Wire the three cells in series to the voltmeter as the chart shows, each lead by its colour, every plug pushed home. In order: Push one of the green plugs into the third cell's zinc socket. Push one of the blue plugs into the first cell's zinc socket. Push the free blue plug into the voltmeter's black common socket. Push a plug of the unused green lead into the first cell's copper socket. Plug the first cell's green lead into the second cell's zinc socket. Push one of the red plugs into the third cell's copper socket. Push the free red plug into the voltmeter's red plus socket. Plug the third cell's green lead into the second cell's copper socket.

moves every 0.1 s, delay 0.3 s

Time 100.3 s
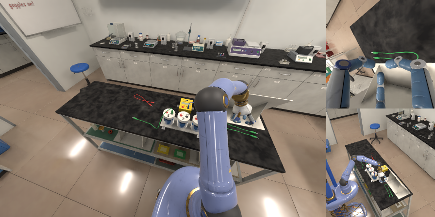C547 R626637353546586477468540586027t500479633i518510632m481511633e537558313 E515547

R535531499487481503500
R528525500490485503500
R520518500493489502500
R513511500495493501500
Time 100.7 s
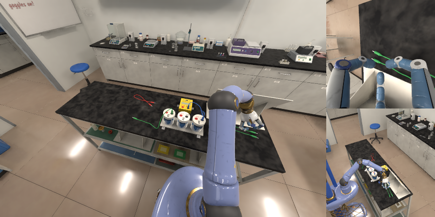C547 R641651352549583473443554562027t500479633i518510632m481511633e553569320 E515547

R506505500
R502502500500499500500
hold
hold
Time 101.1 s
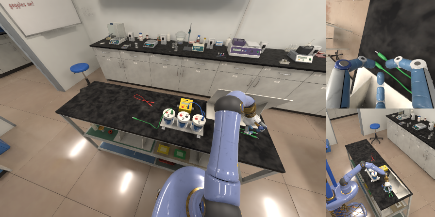C547 R651661352551581470430559541027t500479633i518510632m481511633e561576323 E515547

R506502496
R513504491e506503501
R520507485500499500500
R524509481
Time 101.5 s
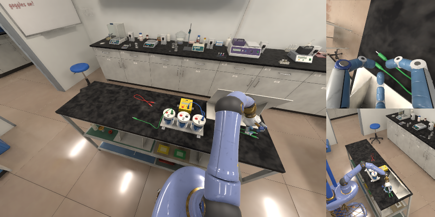C547 R652662352551581471430559539027t500479633i518510632m481511633e561576323 E515547

R527511480
R527511481
R521511485
R514512491
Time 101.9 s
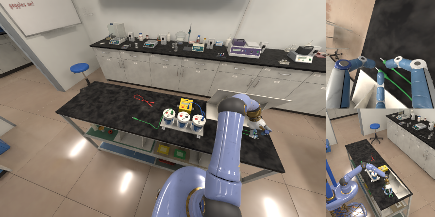C547 R660666346551581471429559539027t500479633i518510632m481511633e566578322 E515547

R506513497
R502511501
R501507505
R500503509
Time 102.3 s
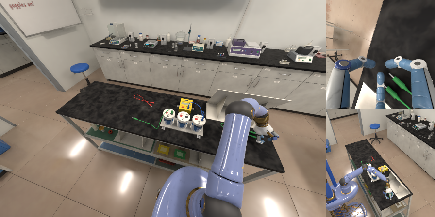C547 R669671340551581471429559539027t500479633i518510632m481511633e574581321 E515547

R498500510
R494499508
R491499507500499500500
R489500506
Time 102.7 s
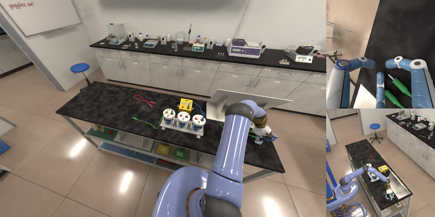C547 R670674342551581471429559539027t500479633i518510632m481511633e575584322 E515547

R487500507
R486500507m501500500
R487500506
R487500506e489501504
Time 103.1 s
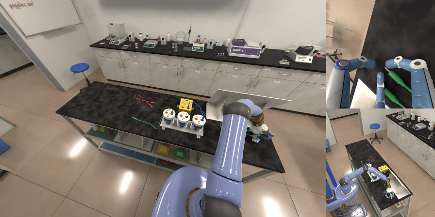C547 R666674345552581471429559538027t500479633i518510632m481511632e572584323 E515547

R489500505
R490501505
R493501503
R495501502
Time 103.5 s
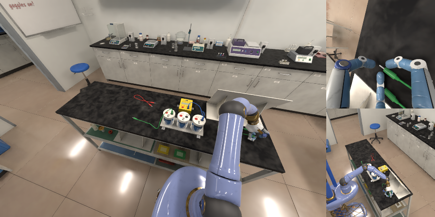C547 R661674348552581471429559538026t500479633i518510632m482510632e568583324 E515547

R497500501
hold
Rm499501500
Rm499500500
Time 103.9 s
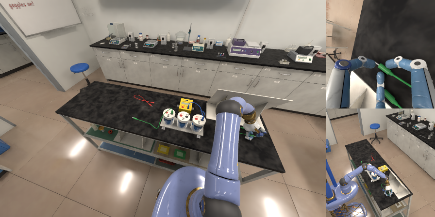C547 R657674349552581471429559538026t500479633i518510632m482510632e565583325 E515547

hold
R499500500500499500500
R497499501500498500500
R494499503500496500500
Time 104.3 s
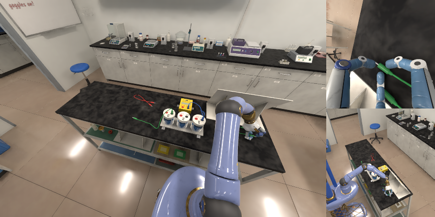C547 R657674349552581471429559538026t500479633i518510632m482511632e565583325 E515547

R492500503500494500500
R492500503500494500500
R494499502500495500500
R497500501500496500500
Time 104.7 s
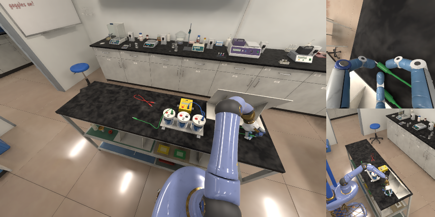C547 R656674350553581473428559536026t500479633i518510632m482510632e564582325 E515547

hold
hold
hold
R500501501t500505500i496498500m504498500
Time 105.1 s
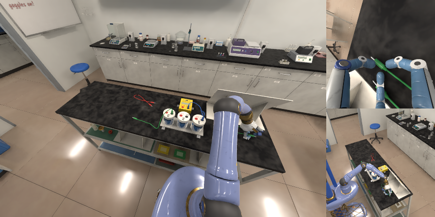C547 R653674351554581477425559531026t500479633i518510632m482510632e562579324 E515547

hold
R500502500t500505500i496498500m504498500
R500502500t500504500i496498500m504498500
R500502500t500504500i496498500m504498500
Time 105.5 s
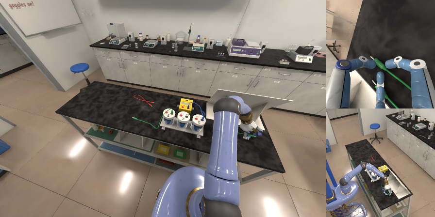C547 R653674351555581477425559530022t500481633i517509632m483509632e562579324 E515547

Rt500504500i496498500m504498500
Rt500504500i496498500m504498500
Rt500499500i499500500m504498500
Rt500500499m501500500
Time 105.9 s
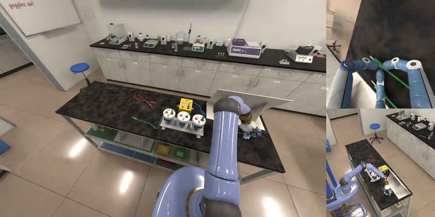C547 R653675351555581478425559530012t500486633i512507632m487507632e562580325 E515547

Rt500503498i496498497m504498497
Rt500504498i495497496m505498496
Ri494497496
R501499500i495497497
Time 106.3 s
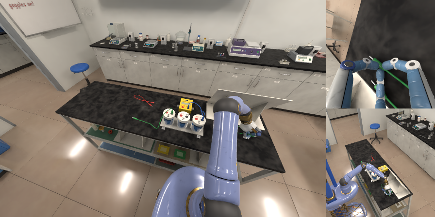C547 R653675351555581477425559530009t500487632i511506633m489505633e562580325 E515547

R501495500t500501500
R500491500t500501500
R500487499t500501500i495499497m505498497
R500486499t500502499i494499496m505498496
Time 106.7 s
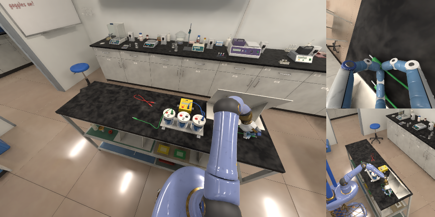C547 R653675351555581477425559530006t500490631i510505632m490505632e562580325 E515547

R500487500i493499496m506497496
R500492500t500502499
hold
hold
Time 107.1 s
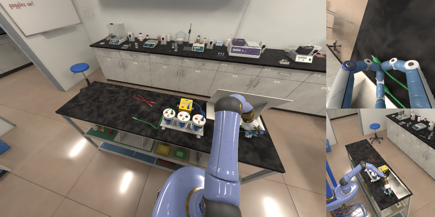C547 R653670351555581478425559530005t500490631i510504632m491505632e561577323 E515547

Rt500503499i493497496m507497496
R500499500
hold
Rt500502499
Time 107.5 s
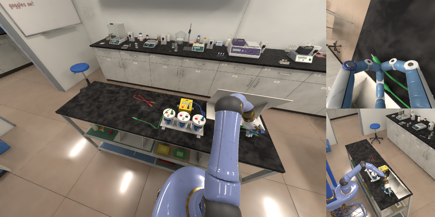C547 R653668351555581477425559530003t500492630i509504631m491504632e561576323 E515547

hold
R499496500501502500500t500502499m507497495
R497489499503504499500
R494479498505506498500i493497496
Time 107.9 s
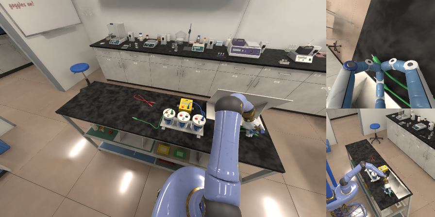C547 R653668351555581477425559530002t500492630i509504632m491504632e561576323 E515547

R491470497507509497500
R489460495510513496500e481478489
R487452494513517496500t500503499i492497495m508497495
R486445493514519496500t500504498i491497494m509497494
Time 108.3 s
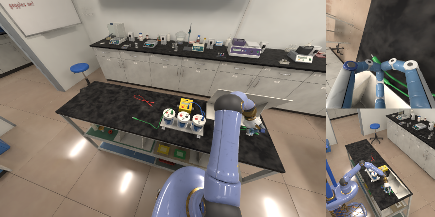C547 R652663351555581478428559536002t500493630i509504632m491503632e559572321 E515547

R485442493514520495500i490496493m510496493
R484443495514520495500t500505498m511496493e476477482
R483444496515520496500
R481444495515520496500
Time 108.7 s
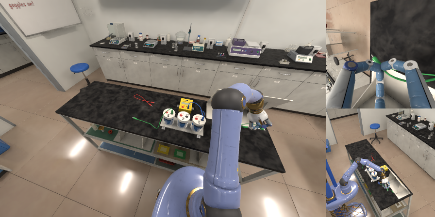C547 R647640348555581481445553565001t500493630i509504632m491503632e551561315 E515547

R480444494515520496500t500505497i489495492m511495492e479484479
R479443494515520496500
R478444495515520496500
R479445495514520496500
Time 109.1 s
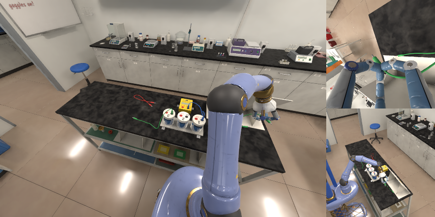C547 R640615346555582483470538587001t500494631i509504632m491504633e541551305 E515547

R479448495514520496500
R479461497515520497500e484496491
R478477498516521497500
R477497501515521497500
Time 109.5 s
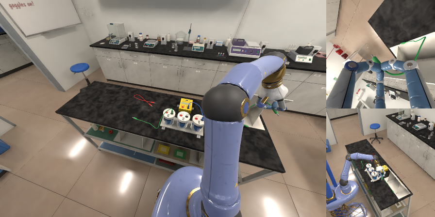C547 R632591343556582486498518598001t500494631i509504632m491504633e534545296 E515547

R476514503515520497500
R472527507515519497500
R467535510516519498500
R462535514516520498500
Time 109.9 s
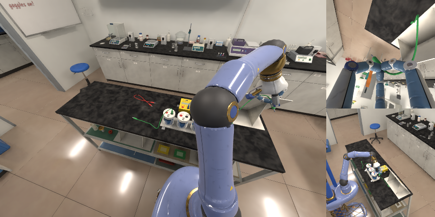C547 R623584342556582489528494596001t500494631i509504632m491504633e526544292 E515547

R458530516516520498500e462524507
R453525518516519498500
R450522520516519499500
R449521521516519499500
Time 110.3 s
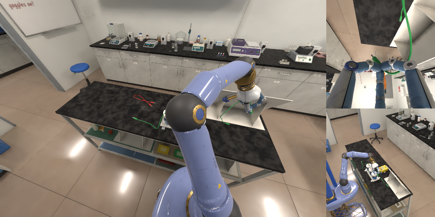C547 R611596345556582492550474583001t500494631i509504632m491504633e512550294 E515547

R449521521516519499500
R448521519516519500500e468533500
R449521518516519500500
R453525518516518500500
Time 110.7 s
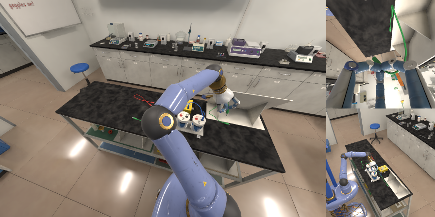C547 R587607353557582496571453553001t500494631i509504632m491504633e495561295 E515547

R459528517515517500500
R468530513513515500500
R478529509510512500500
R487525505507508500500
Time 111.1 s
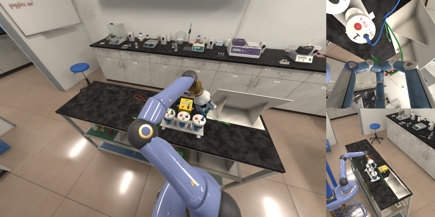C547 R565618359558582500580444520001t500494631i509504632m491504633e483575295 E515547

R494520502505505500500
R498514500t500503498i491496494m509496494
R499508499i492496495
R500503499500500501500e499504500
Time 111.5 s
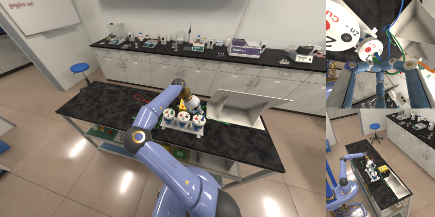C547 R556629362559581501581441499001t500494631i509504632m491504633e477586295 E515547

hold
hold
R500499500
hold
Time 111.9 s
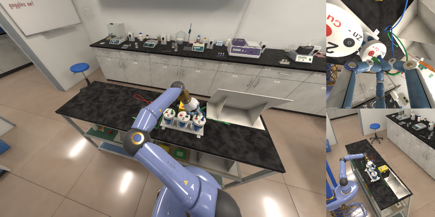C547 R556632362558581502581442497001t500494631i509503633m491503633e475589295 E515547

hold
R500500500500500499500
R500500500501500497500
R500501500502500495500
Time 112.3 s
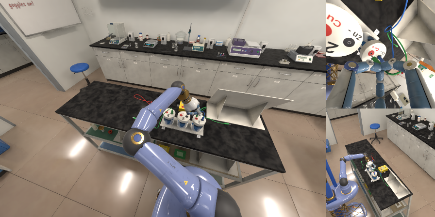C547 R556632362558582501582442497001t500494631i509503633m491503633e476589295 E515547

R500503500502500495500
R500504499502500496500
R500504499501500499500
R500504500500500502500
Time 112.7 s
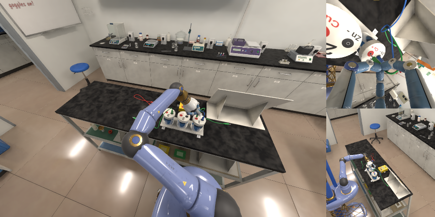C547 R556632362562579503579438496001t500494631i509503633m491503633e474591294 E515547

R501504501500500503500
R501503500500500503500t500503498
hold
R500501500500500501500
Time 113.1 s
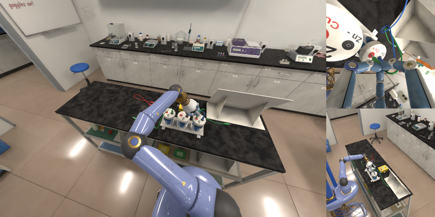C547 R556634362562578504578438495001t500494631i509503633m491503633e473592293 E515547

hold
R500500500t500504498i491496494m510496494
R500500500500500501500t500506496i488495491m512495491
R500500500500500506500t500508495i486493489m515493489
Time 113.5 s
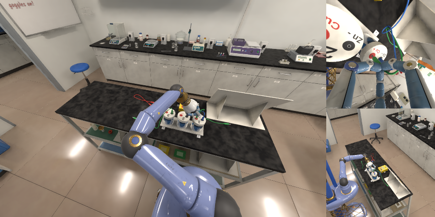C547 R556635362560580504580440495001t500494631i509503633m491503633e474591294 E515547

R501500500499500512500t500506496i487494491m513494491
R502500500499500515500m513494490
R501501500500500515500i487494490
R501501500500500515500t500506495
